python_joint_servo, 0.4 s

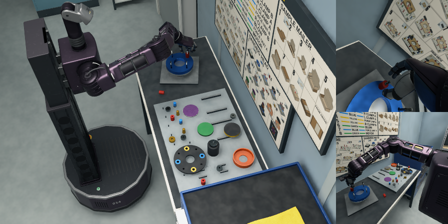R joints 104 -1 -118 81 -111 62 -82, 567 104 114, 1 3 -100, 100 -9 1, 35, tips 12 15 105, 20 63 106, 5 63 105, -8 34 55, -18 32 50. Torso joints 553. Base. Camera 129 -1400 1577, 12 61 -78, 96 -28 -7
arm.servo_j([1.819, -0.022, -2.064, 1.406, -1.946, 1.090, -1.423])
arm.gripper.move(0.035)
arm.move_thumb(0.012, 0.015, 0.105)
arm.move_index(0.020, 0.063, 0.106)
arm.move_middle(0.005, 0.063, 0.105)
arm.move_ring(-0.008, 0.034, 0.055)
arm.move_little(-0.018, 0.032, 0.050)
torso.move(0.553)
base.move(0.000, 0.000, 0.000)

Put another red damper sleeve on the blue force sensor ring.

arm.servo_j([1.814, -0.024, -2.069, 1.402, -1.948, 1.084, -1.421])
arm.gripper.move(0.036)
arm.move_index(0.020, 0.064, 0.106)
arm.move_ring(-0.008, 0.033, 0.055)
torso.move(0.590)
